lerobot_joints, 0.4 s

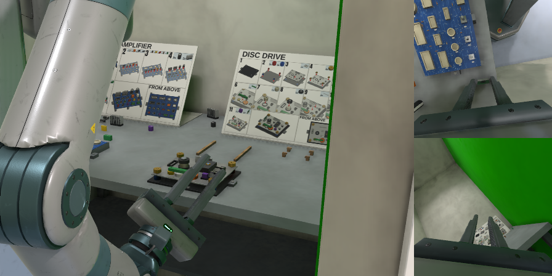R joints -39 37 -36 99 23 74 -148, 220 -214 170, 81 36 46, 59 -43 -69, 30. L joints 15 93 -128 113 -52 -30 -100, -71 580 25, 0 -1 -100, -83 -56 0, 45. Torso joints 929. Base. Camera -197 -957 512, 46 83 -31, 88 -48 1
{"right_j1.pos": -39.3, "right_j2.pos": 36.8, "right_j3.pos": -36.2, "right_j4.pos": 99.0, "right_j5.pos": 23.4, "right_j6.pos": 74.1, "right_j7.pos": -148.4, "right_grip.pos": 24, "left_j1.pos": 14.8, "left_j2.pos": 93.1, "left_j3.pos": -127.6, "left_j4.pos": 113.1, "left_j5.pos": -51.9, "left_j6.pos": -29.6, "left_j7.pos": -100.2, "left_grip.pos": 35, "t1.pos": 929.2, "forward.pos": 0.0, "left.pos": 0.0, "turn_left.pos": 0.0}

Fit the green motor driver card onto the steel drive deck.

{"right_j1.pos": -39.3, "right_j2.pos": 36.8, "right_j3.pos": -36.2, "right_j4.pos": 98.9, "right_j5.pos": 23.4, "right_j6.pos": 74.2, "right_j7.pos": -148.4, "right_grip.pos": 24, "left_j1.pos": 14.8, "left_j2.pos": 93.0, "left_j3.pos": -127.4, "left_j4.pos": 113.0, "left_j5.pos": -51.3, "left_j6.pos": -29.5, "left_j7.pos": -100.7, "left_grip.pos": 4, "t1.pos": 929.2, "forward.pos": 0.1, "left.pos": 0.1, "turn_left.pos": 0.0}
